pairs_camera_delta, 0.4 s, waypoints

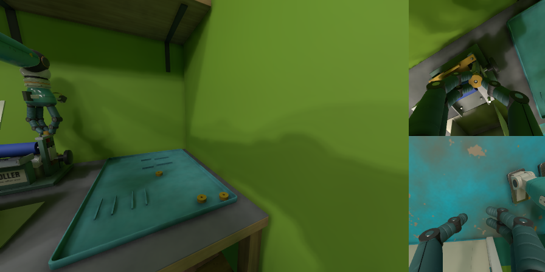R 99 777 -323, 0 98 19, -41 -17 90, 33, tips 0 -26 146, 12 24 147, -12 24 147. L -574 -22 501, 0 98 19, 100 2 -9, 13, tips 0 16 144, 12 -15 146, -12 -13 145. Base. Head 46 11. Camera 1047, 0 -98 -19

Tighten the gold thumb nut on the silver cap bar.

R: position x=+0 y=+0 z=+0 grip=+1 thumb thumb_x=+0 thumb_y=+0 thumb_z=+0 index index_x=+0 index_y=+0 index_z=+0 middle middle_x=+0 middle_y=+0 middle_z=+0 | L: position x=+1 y=-1 z=+0 rotation rx=+0.2 ry=+20.4 rz=+4.0 grip=-13 thumb thumb_x=+0 thumb_y=-27 thumb_z=-14 index index_x=+0 index_y=+22 index_z=-10 middle middle_x=+0 middle_y=+19 middle_z=-9 | base forward=+0 left=+0 turn_left=+0.0 | head pan=+0.0 tilt=-0.1
